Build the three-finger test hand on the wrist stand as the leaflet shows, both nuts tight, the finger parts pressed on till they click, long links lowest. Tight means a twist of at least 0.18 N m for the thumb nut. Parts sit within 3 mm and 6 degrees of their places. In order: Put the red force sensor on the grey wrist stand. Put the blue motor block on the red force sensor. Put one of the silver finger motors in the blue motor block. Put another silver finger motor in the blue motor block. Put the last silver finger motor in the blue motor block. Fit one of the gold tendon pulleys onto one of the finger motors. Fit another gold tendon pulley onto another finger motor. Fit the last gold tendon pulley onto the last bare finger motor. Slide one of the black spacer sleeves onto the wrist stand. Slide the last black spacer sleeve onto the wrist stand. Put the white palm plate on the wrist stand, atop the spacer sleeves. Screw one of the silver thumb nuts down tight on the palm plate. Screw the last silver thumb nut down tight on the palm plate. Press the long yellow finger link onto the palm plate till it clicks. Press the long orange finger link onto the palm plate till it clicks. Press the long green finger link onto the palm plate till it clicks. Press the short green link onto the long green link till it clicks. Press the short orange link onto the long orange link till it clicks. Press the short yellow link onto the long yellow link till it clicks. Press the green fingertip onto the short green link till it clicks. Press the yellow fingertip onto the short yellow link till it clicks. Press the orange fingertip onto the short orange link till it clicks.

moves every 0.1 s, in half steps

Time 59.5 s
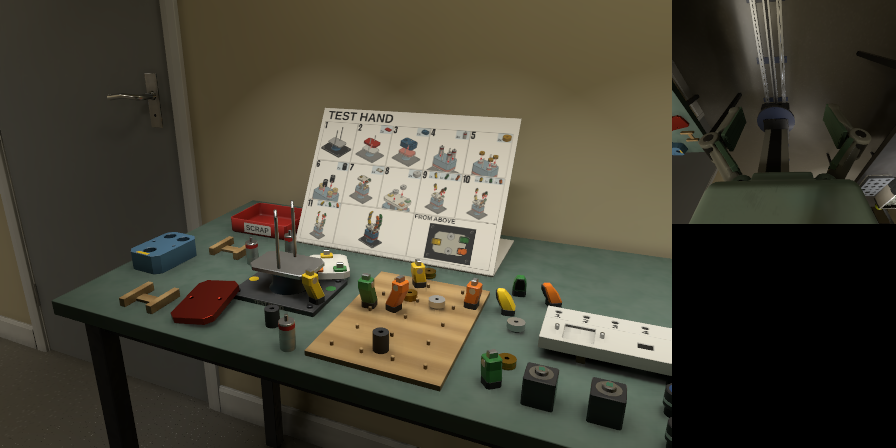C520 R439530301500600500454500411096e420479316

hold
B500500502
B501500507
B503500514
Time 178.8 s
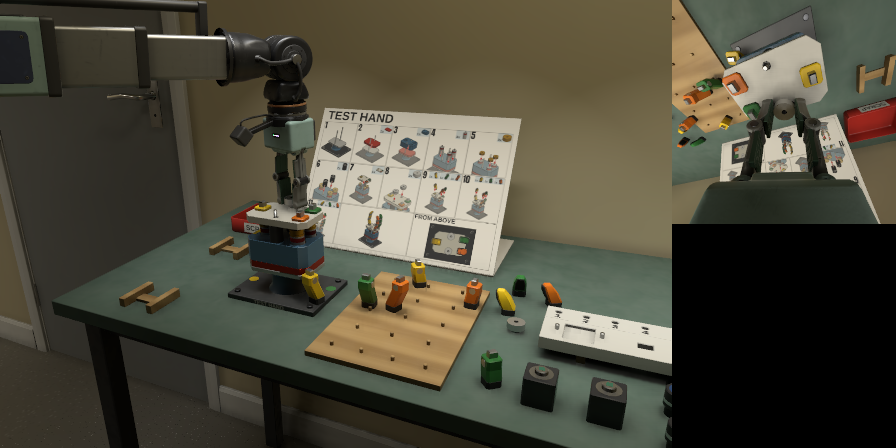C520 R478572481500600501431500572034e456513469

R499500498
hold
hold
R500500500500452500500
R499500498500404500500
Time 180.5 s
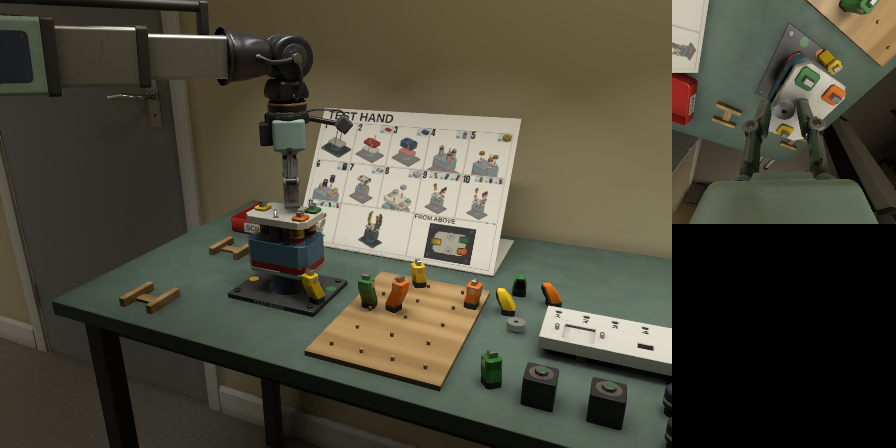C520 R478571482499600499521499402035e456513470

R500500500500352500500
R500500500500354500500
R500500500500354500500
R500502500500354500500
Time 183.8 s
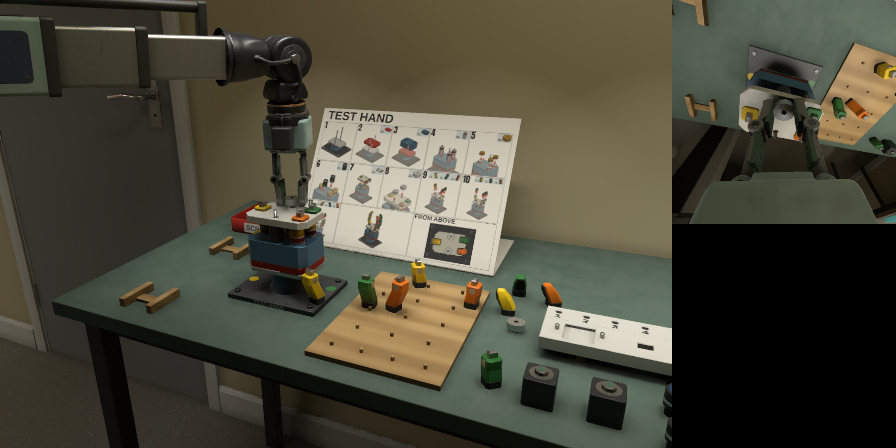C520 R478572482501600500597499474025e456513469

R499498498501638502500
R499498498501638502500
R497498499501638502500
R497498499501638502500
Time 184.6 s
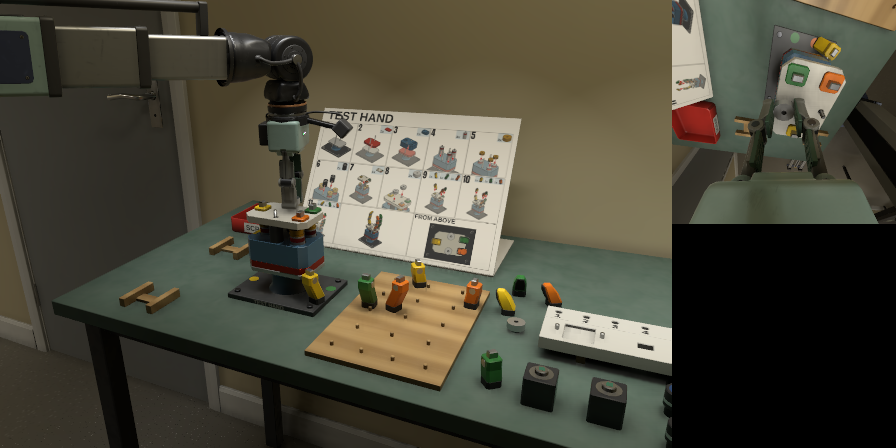C520 R478572482500600500469500405025e456513469

R496498502500638500500
R496498502500638500500
R496498502501638502500
R496498502501636502500
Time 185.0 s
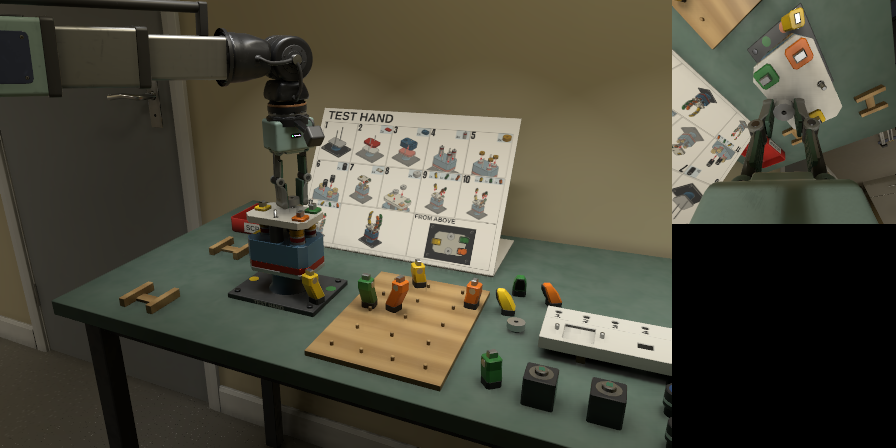C520 R478572481500600500410500456025e456513469

R498498501500638500500
R498496501500638500500
R499496503500638500500
R499496503502632499500
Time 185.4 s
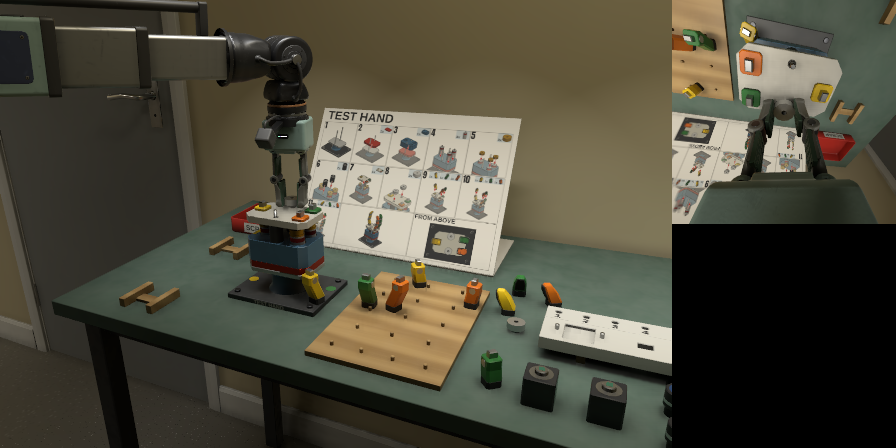C520 R478572481500600500406500535025e456513469

R499496503502608499500
R501496502502580499515
R501496502500546500510
hold
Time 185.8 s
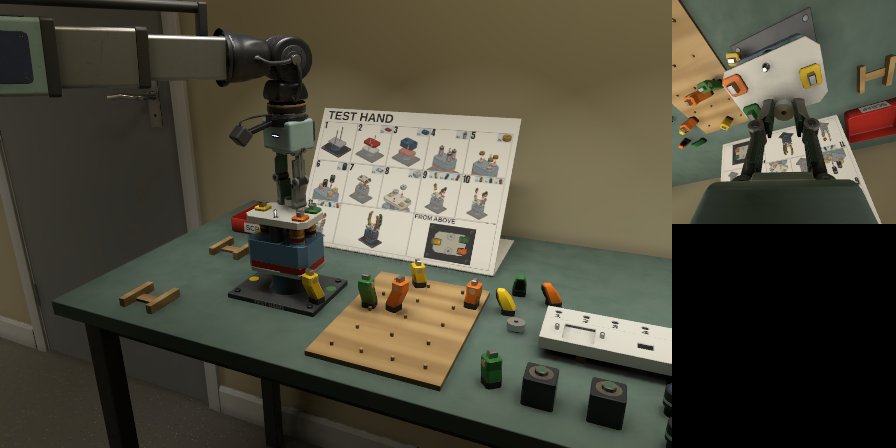C520 R477572481500600500431500573029e456513469

hold
hold
hold
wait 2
R500502500500452500500
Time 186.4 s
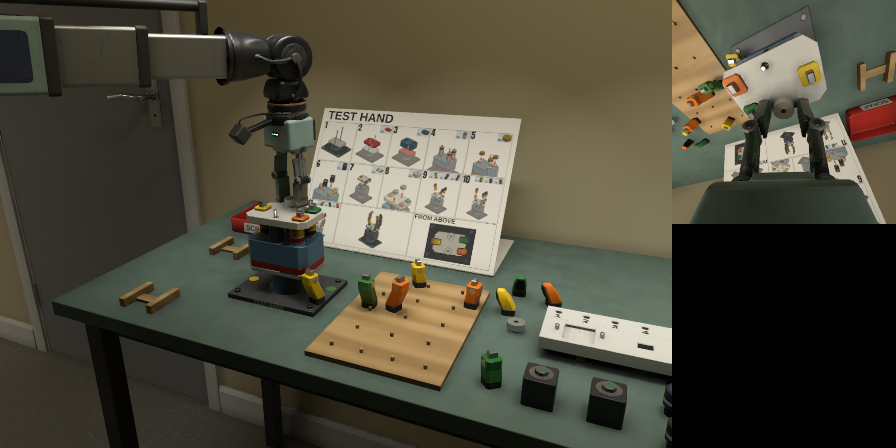C520 R478571481500600500432500573035e456513469

R500502500500404500500
R498502501500366500500
R498502501500356500500
R500502500500354500500
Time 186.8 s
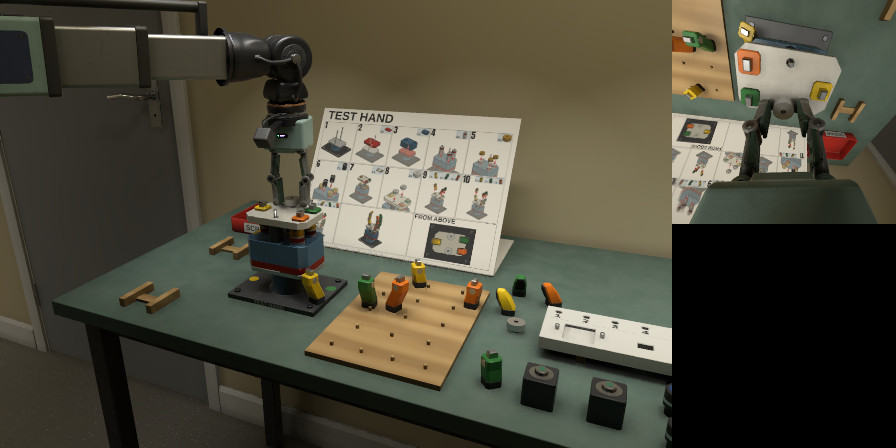C520 R478572481500600500402500517035e456513469

R502502499500352500500
R501500497500352500500
R499500498500352500500
R499500498502354499500
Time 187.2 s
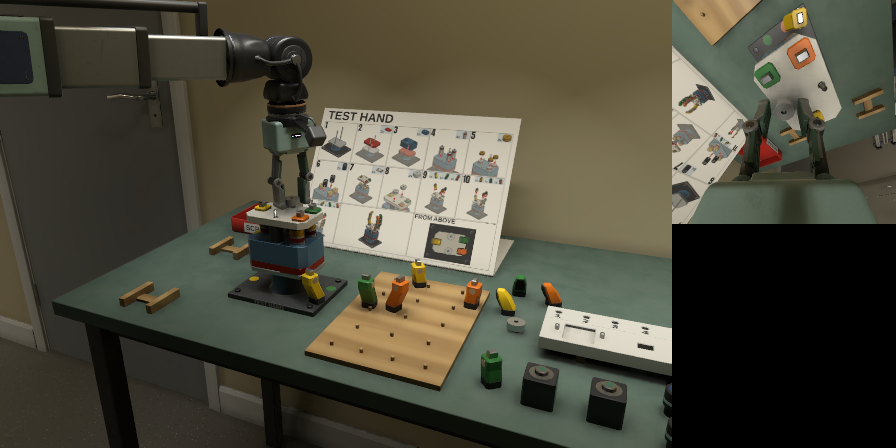C520 R478572481500600500423500436035e456513469

R500502500500354500500
R500500500500352500500
R500500500500352500500
R500500500500352500500
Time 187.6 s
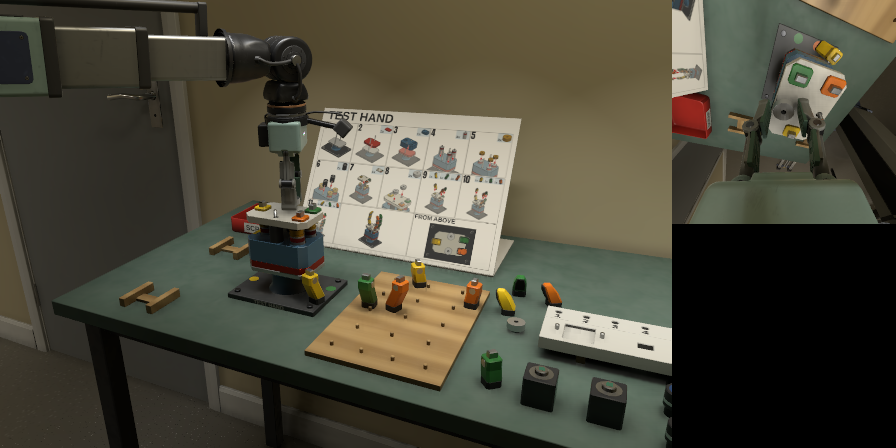C520 R478572482500600500500500400035e456514469

R502500499500354500500
R502500499499354498500
R500500500499352498500
R500500500500352500500
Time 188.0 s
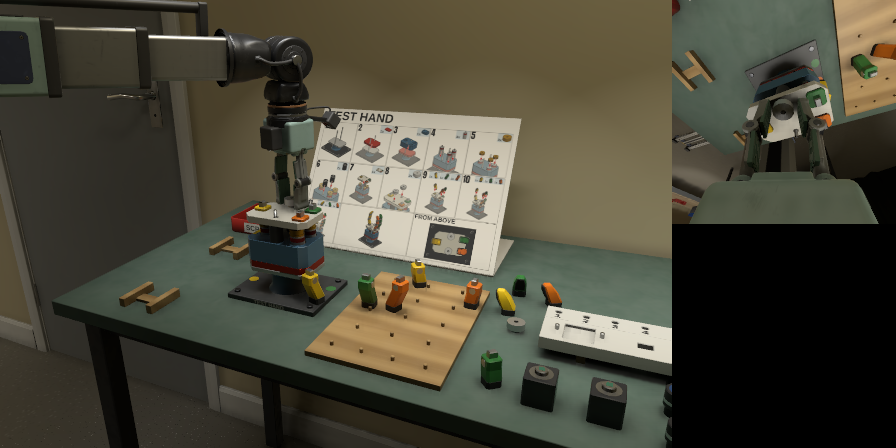C520 R478572482500600500576500435035e456514469

R500500500500352500500
R501500502500354500500
R500500500502354499500
R500500500500352500500
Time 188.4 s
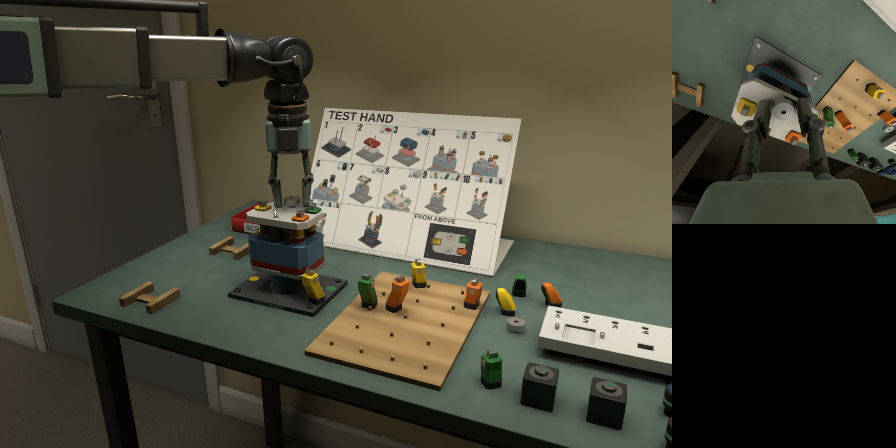C520 R478572482500600500599500516035e456514469

R500500500500352500500
R498500501499352498500
R498498501502352499500
R500498500502352499500
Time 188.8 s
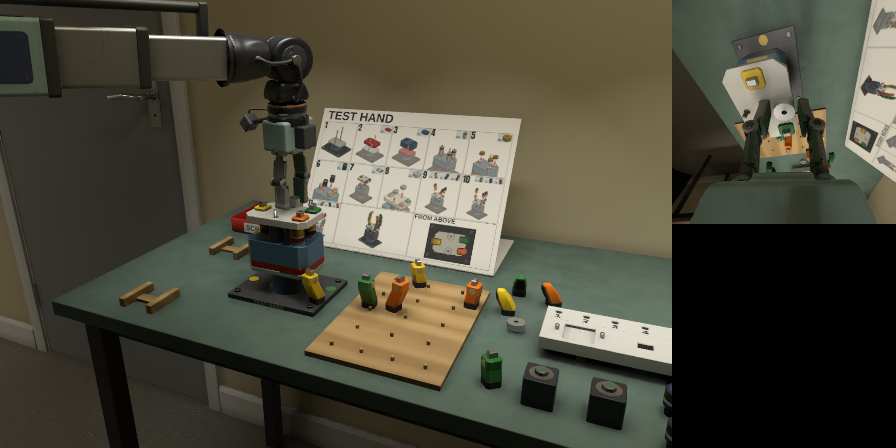C520 R477572482500600500551500586035e456514469

R500500500500358500500
R500500500499384498500
R499502498499416498465
R499500498500454500500
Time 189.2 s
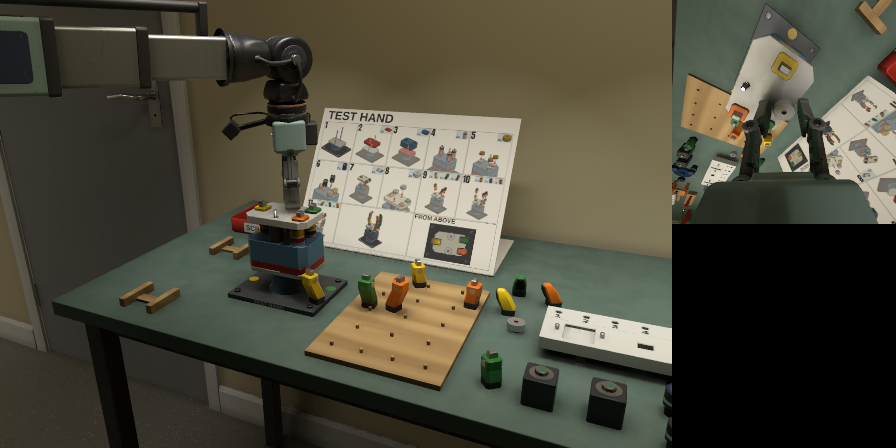C520 R477572481500600500481500598035e456513469

hold
R500500500500494500500
hold
hold
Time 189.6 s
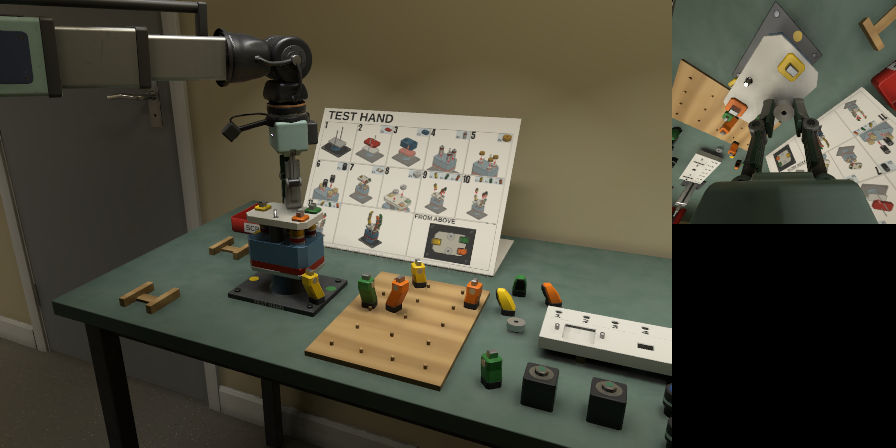C520 R477572481500600500472500596024e456514469

hold
R500500500500546500500
R502500499500590500500
R500500500500624500500
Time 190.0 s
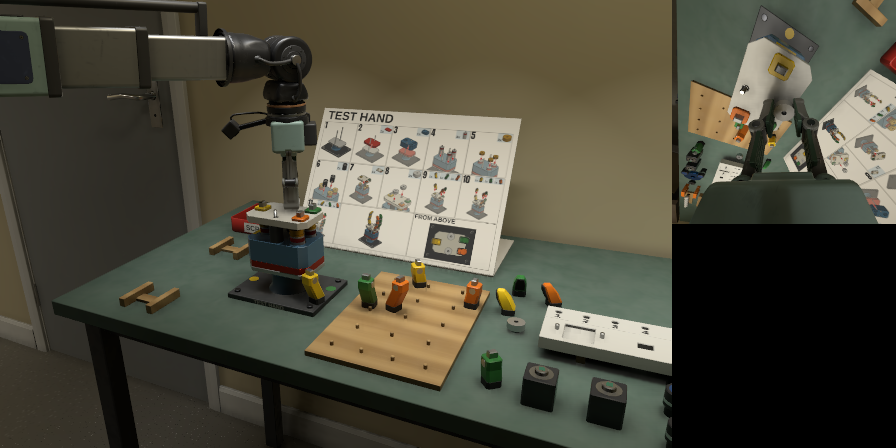C520 R477572481500600500502500600024e456514469

R500500500500634500500
R500500500500636500500
R502500499500638500500
R501500497500638500500
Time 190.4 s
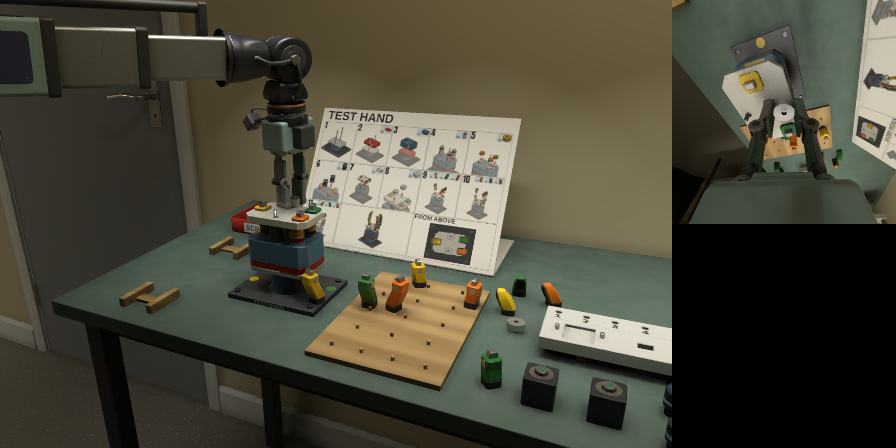C520 R477572482500600500574500568024e456514469

R501500497500638500500
R501500497500636500500
R501500497501636502500
R499500498501636502500
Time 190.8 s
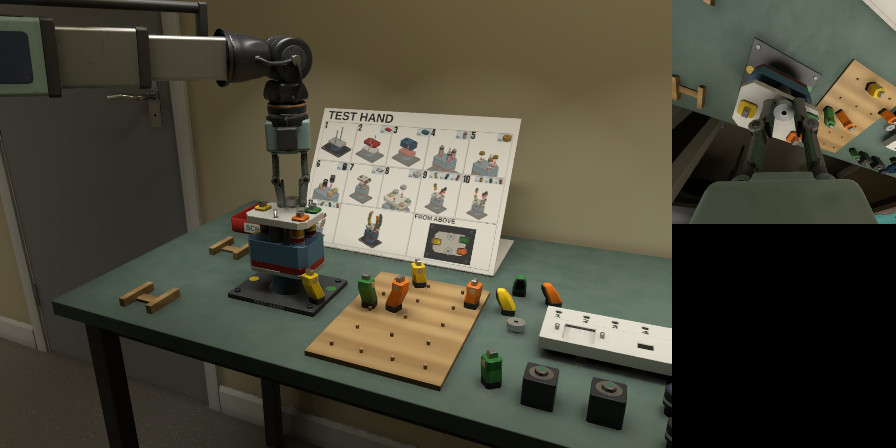C520 R478572482500600500600500494024e456514469

R499500498501638502500
R499500498500638500500
R499500498500636500500
R497498497501636502500
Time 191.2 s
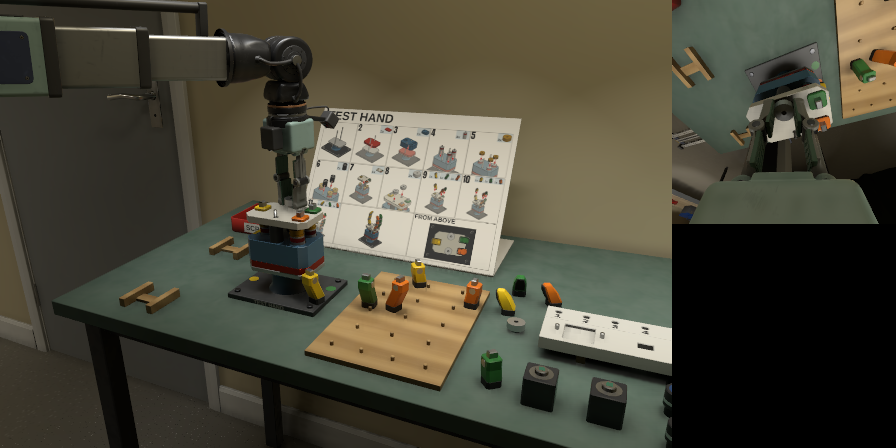C520 R478572482500600500564500423024e456514469

R497498497501636502500
R497498497501638502500
R497498497501638502500
R497498497501638502500
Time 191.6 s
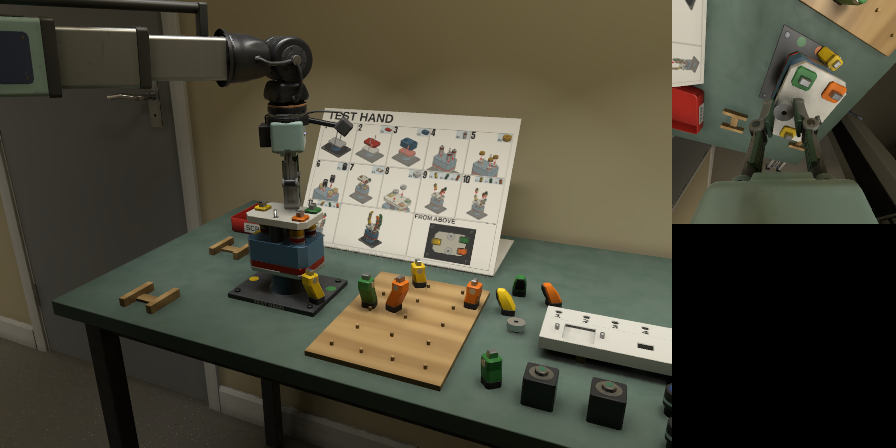C520 R478572482500600500489500401024e456514469

R497498497501636502500
R497498499501636502500
R497498499501636502500
R498498501501636502500
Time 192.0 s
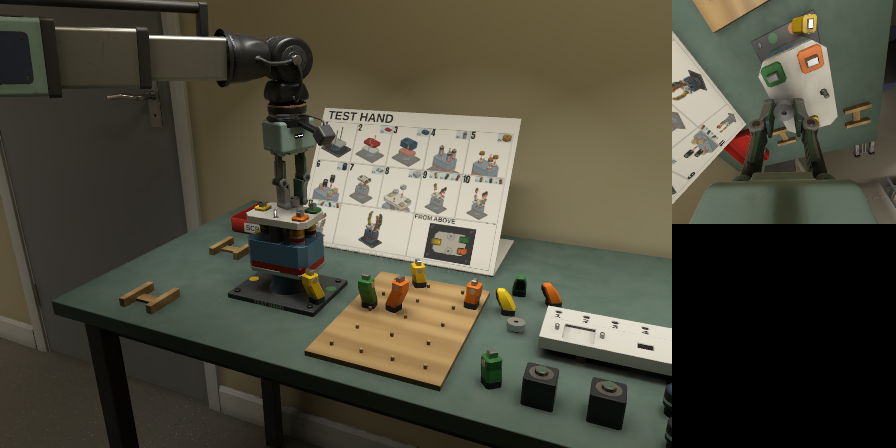C520 R478572481500600500421500439024e456514469

R498498501501638502500
R498498501500638500500
R499498503500638500500
R499498503500636500500
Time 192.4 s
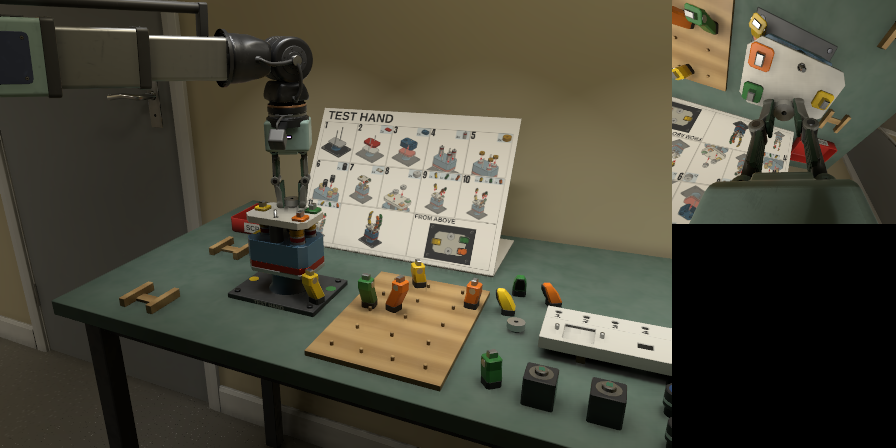C520 R478572481500600500401500516024e456514469

R499500503500632500500
R499498503500608500500
R501498502500580500515
R501498502500546500511
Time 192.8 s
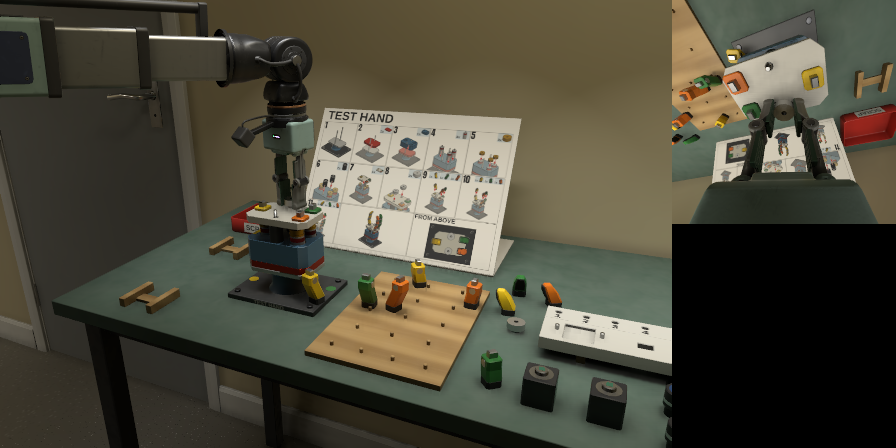C520 R477572481500600500428500570024e456514469

hold
R501498502
hold
hold
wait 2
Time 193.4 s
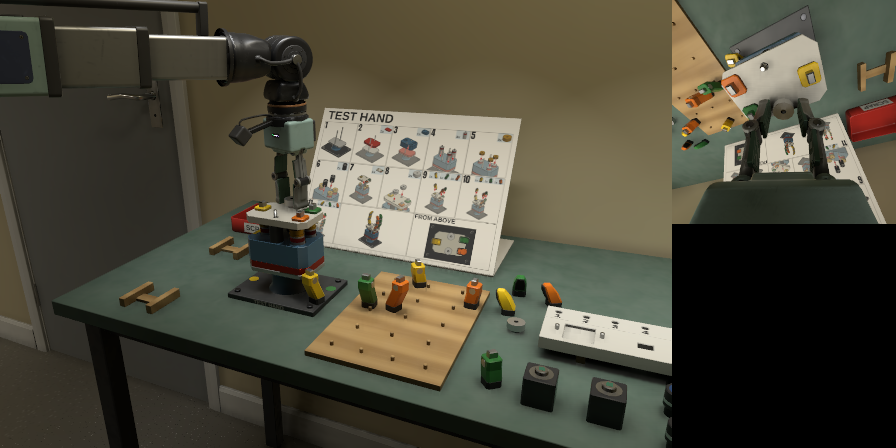C520 R477572481500600500432500573035e456513469

R500500500500452500500
R500500500500404500500
R500502500500366500500
R500502500500356500500
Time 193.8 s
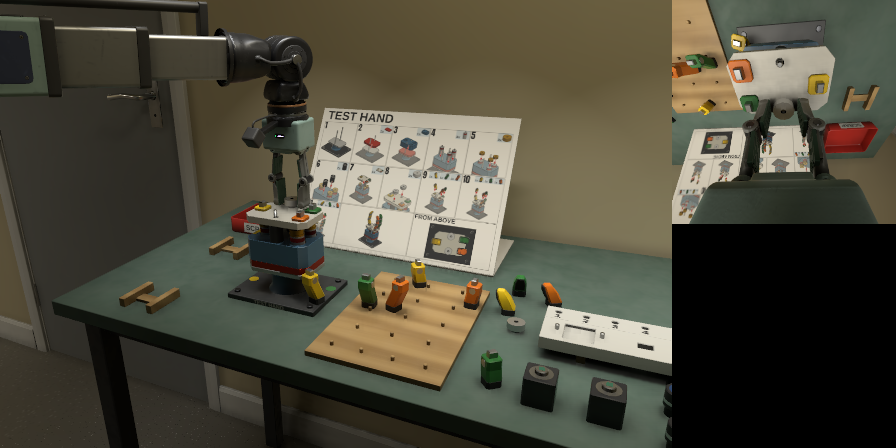C520 R478572481500600500408500538035e456514469

R501502497502352499500
R501500497502352499500
R501500497500352500500
R500500500499354498500
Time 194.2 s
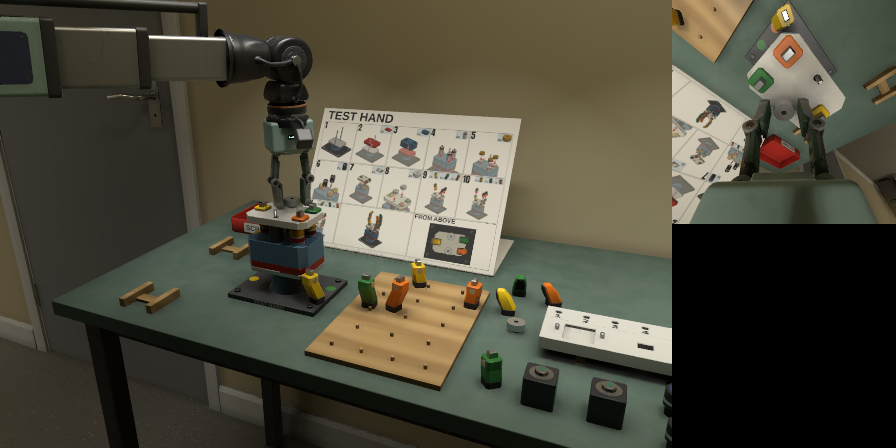C520 R478572481500600501411500454035e456514469

R500500500499354498500
R500500500500352500500
R500500500500352500500
R501500502500352500500
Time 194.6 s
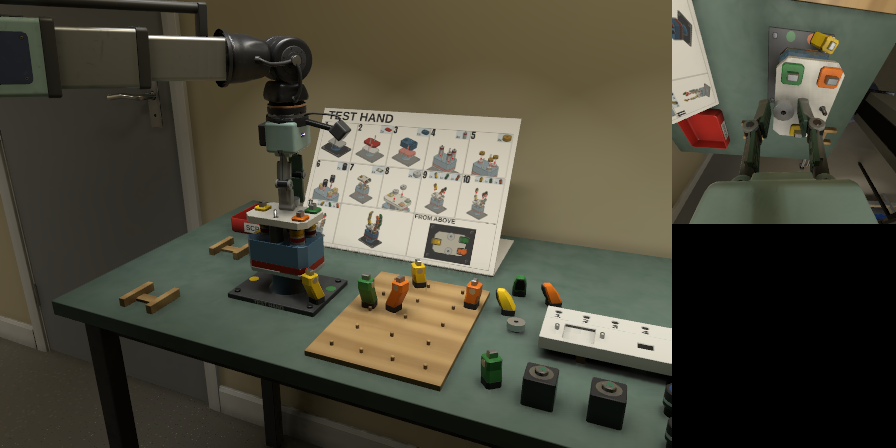C520 R478572481500600500478500402035e456514469

R500500500500354500500
R500500500499354498500
R500500500499352498500
R498500501499352498500
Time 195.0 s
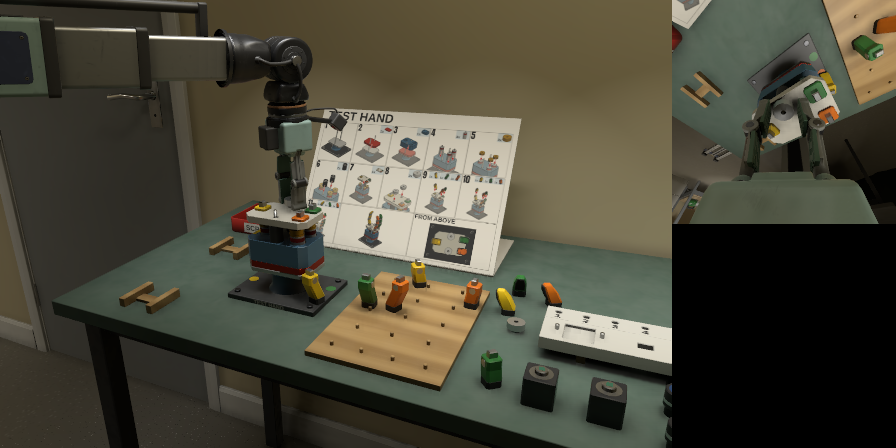C520 R478572482500600500560500420035e456514469

R498500501500352500500
R498500501500352500500
R500500500500352500500
R500500500500354500500
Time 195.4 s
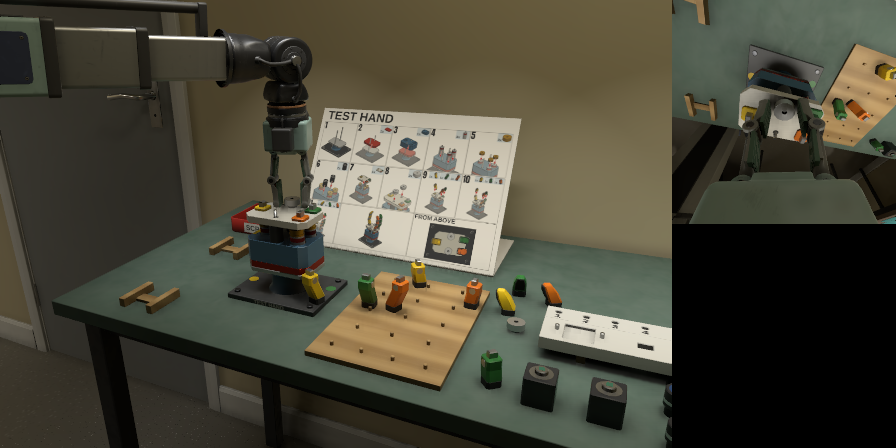C520 R477572482500600501600500495035e456514469

R500500500499354498500
R502500499499354498500
R502500499499352498500
R500500500500352500500
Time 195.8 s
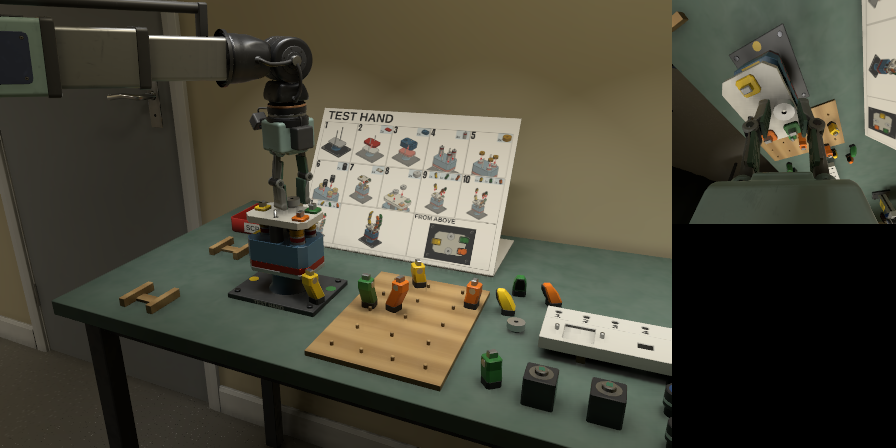C520 R477572482500600500568499573035e456514469

R498500501500352500500
R497500499500358500500
R499500498500384500500
R501500497500416500465
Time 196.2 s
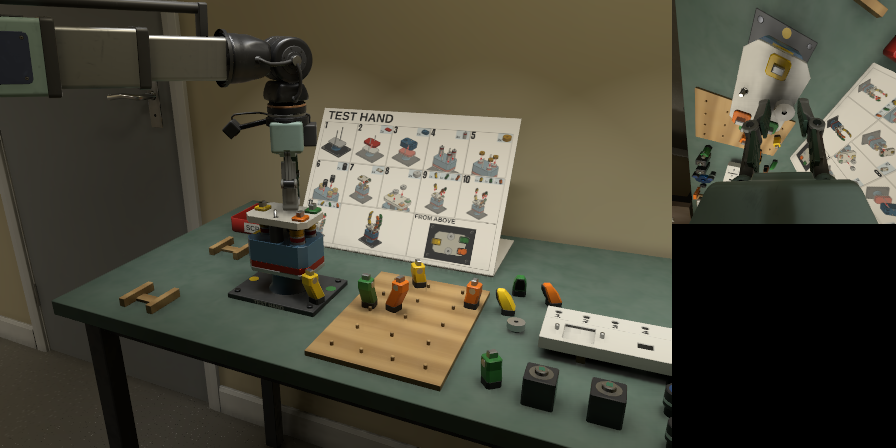C520 R477572481500600500493500600035e456514469

R501500497500452500500
hold
hold
hold
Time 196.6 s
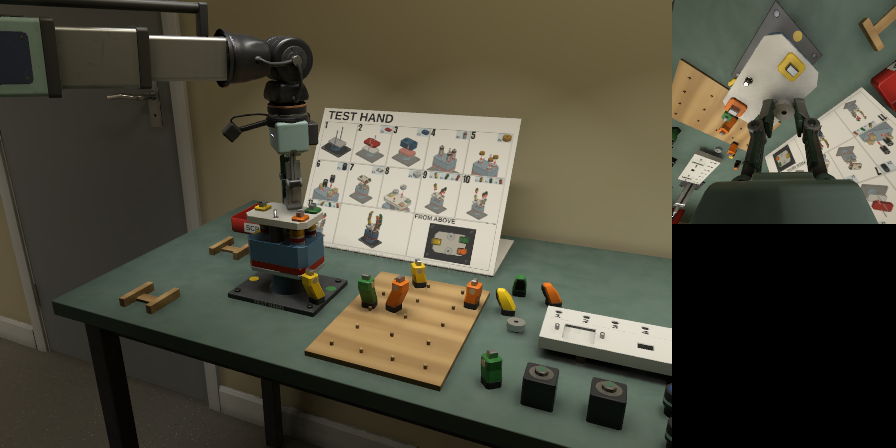C520 R477572481500600501472499596025e456514469

hold
R499500498500546500500
R499500498500592500500
R499500498500626500500
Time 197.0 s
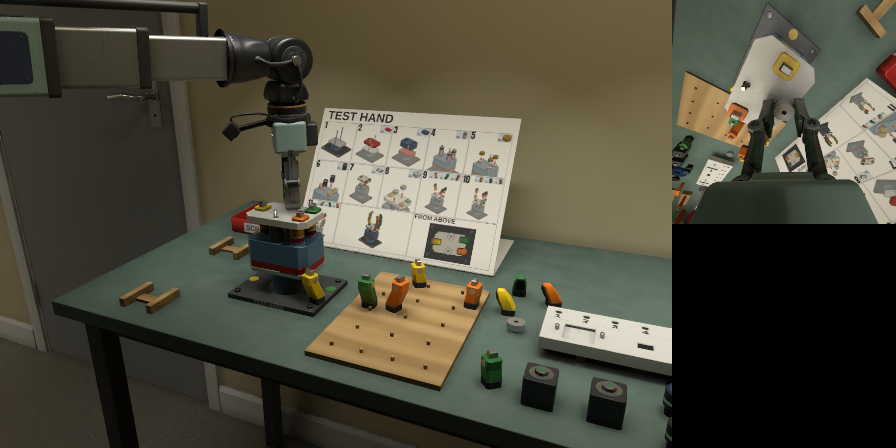C520 R477572481500600501492499600025e456514469

R499500498500636500500
R499500498500638500500
R499498498500640500500
R499500498498640501500
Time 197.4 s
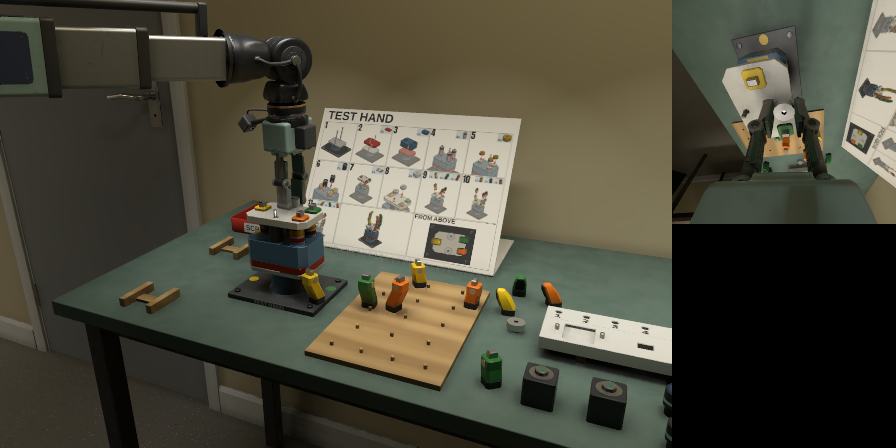C520 R477572482500600501565499576025e456514469

R499500498499640503500
R499500498501640502500
R501500497501640502500
R501500497498640501500
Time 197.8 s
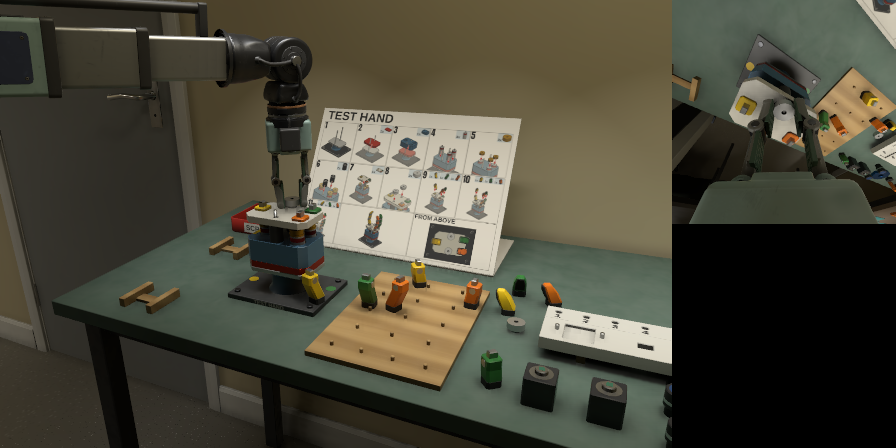C520 R477572482500600501600500504025e456514469

R501500497499638503500
R498500496499638503500
R498500496501638502500
R499500498501640502500
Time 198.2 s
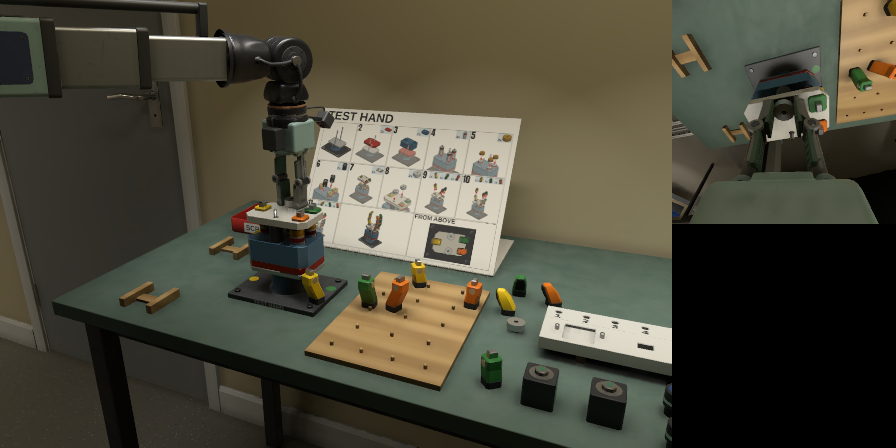C520 R478572482500600500572500431025e456514469

R499500498499640503500
R499500498499640503500
R498498496499638503500
R498498496500638500500
